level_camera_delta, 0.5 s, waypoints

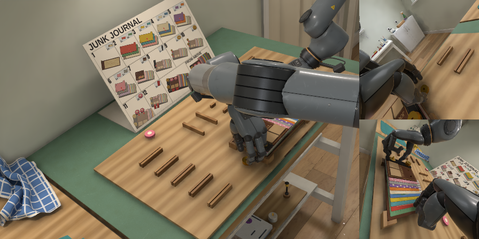R 197 735 975, -16 99 -1, -98 -16 -11, 0, tips 23 41 81, 24 48 124, 6 43 75, -13 40 67. L 68 732 782, 0 100 0, -46 0 89, 35, tips 17 -21 124, 26 -72 124, 6 -72 125, -13 -40 66. Base. Camera 1581, -9 61 79, 99 14 0

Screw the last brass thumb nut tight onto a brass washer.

R500501501500500500500t501503499i500496498m500500500r500500501 L499520500500500500500t500500500i500500500m500499500r500500500 B500500500
